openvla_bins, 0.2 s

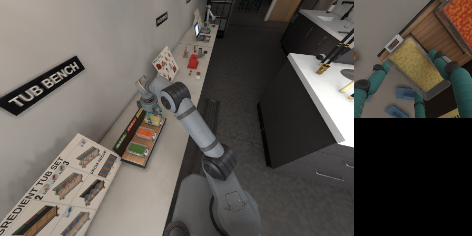R -165 -3 835, -2 54 84, -29 80 -52, 81. Base. Camera 779, 0 -61 -79

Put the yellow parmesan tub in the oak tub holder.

128 130 131 123 128 128 139 128 128 128
